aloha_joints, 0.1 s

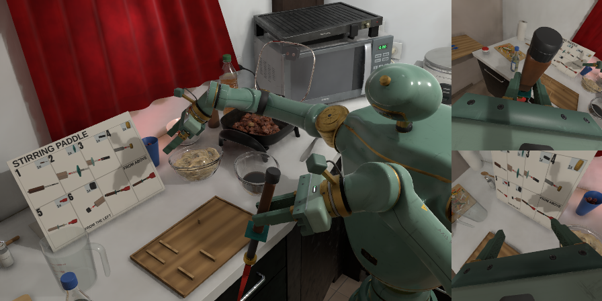R joints 68 81 -31 117 90 -109 -91, 511 -499 1148, 66 -37 -65, -49 -87 0, 96. L joints 101 44 -50 108 100 -76 45, 562 111 1298, 68 -64 -36, -68 -73 0, 26. Torso joints 288. Base. Camera 883 643 1801, -38 -77 -51, -87 48 -8
[1.763, 0.772, -0.881, 1.888, 1.740, -1.323, 0.780, 0.24, 1.179, 1.413, -0.548, 2.039, 1.578, -1.907, -1.589, 0.87, 0.288, 0.000, 0.000, 0.000]

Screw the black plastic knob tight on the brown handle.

[1.768, 0.774, -0.882, 1.890, 1.743, -1.321, 0.782, 0.00, 1.179, 1.413, -0.544, 2.039, 1.583, -1.912, -1.588, 0.87, 0.288, 0.000, 0.000, 0.000]
